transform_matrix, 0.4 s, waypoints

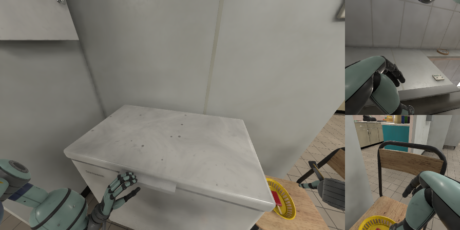R 566 -468 772, 53 4 -85, 16 -99 5, 42, tips 15 7 124, 15 86 125, 6 43 74, -10 40 66. L 355 235 817, 74 -67 6, 4 -4 -100, 52, tips 15 -14 124, 21 -80 125, 4 -80 125, -12 -81 122. Camera 135 23 1298, 83 23 -52, 26 -97 0
right matrix: 0.835 0.165 0.526 0.566 0.167 -0.985 0.043 -0.468 0.525 0.052 -0.850 0.772; gripper: 0.042; thumb: 0.015 0.007 0.124; index: 0.015 0.086 0.125; middle: 0.006 0.043 0.074; ring: -0.010 0.040 0.066
left matrix: -0.666 0.043 0.745 0.355 -0.746 -0.038 -0.665 0.235 0.000 -0.998 0.057 0.817; gripper: 0.052; thumb: 0.015 -0.014 0.124; index: 0.021 -0.080 0.125; middle: 0.004 -0.080 0.125; ring: -0.012 -0.081 0.122

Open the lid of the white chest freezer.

right matrix: 0.823 0.016 0.567 0.571 0.018 -1.000 0.002 -0.475 0.567 0.009 -0.824 0.678; thumb: 0.015 0.008 0.124; index: 0.015 0.085 0.125; middle: 0.006 0.043 0.075
left matrix: -0.667 0.039 0.744 0.370 -0.745 -0.036 -0.666 0.222 0.001 -0.999 0.053 0.815; gripper: 0.051; index: 0.021 -0.081 0.125; middle: 0.004 -0.080 0.126
